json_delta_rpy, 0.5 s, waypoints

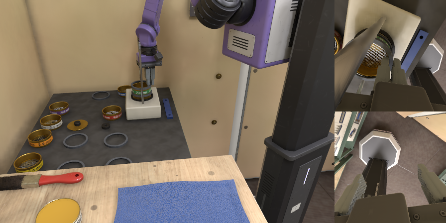R 290 -80 1126, 0 0 -100, 34 -94 0, 94. L 404 299 906, 1 0 -100, -20 -98 0, 8. Base. Camera -528 729 1339, 76 -42 -49, -48 -88 -1

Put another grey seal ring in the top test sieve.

{"right": {"position": {"x": 0.5, "y": 0.1, "z": -0.7}, "rotation": {"roll": 0.0, "pitch": -0.1, "yaw": 0.0}}, "left": {"position": {"x": 0.0, "y": 0.0, "z": -6.0}, "grip": 0.24}, "base": {"forward": 0.1, "left": 0.0, "turn_left": -0.1}}
